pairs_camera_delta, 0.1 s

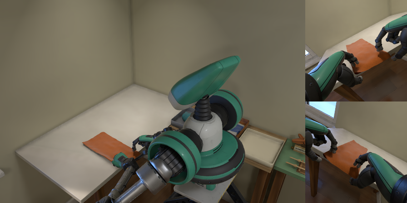R -79 290 1550, -39 83 40, -83 -50 25, 42, tips 15 19 124, 24 75 125, 6 75 125, -10 40 66, -22 39 60. L -157 344 1465, -2 58 82, 68 61 -41, 42, tips 15 -19 124, 24 -75 125, 6 -75 125, -10 -40 66, -21 -39 59. Base. Camera 1072, 0 -86 -51

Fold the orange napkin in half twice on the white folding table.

R: position x=+0 y=+8 z=+4 rotation rx=+0.4 ry=-0.2 rz=+1.2 grip=+1 thumb thumb_x=+0 thumb_y=-1 thumb_z=+0 index index_x=+1 index_y=+0 index_z=+1 middle middle_x=+0 middle_y=-1 middle_z=+0 ring ring_x=+0 ring_y=+0 ring_z=+1 little little_x=+0 little_y=+0 little_z=+1 | L: position x=+0 y=+7 z=+4 rotation rx=+0.7 ry=-0.6 rz=+0.6 grip=+1 thumb thumb_x=+0 thumb_y=+0 thumb_z=+0 ring ring_x=+0 ring_y=-1 ring_z=+0 little little_x=+0 little_y=+0 little_z=+0 | base forward=+0 left=+0 turn_left=+0.0
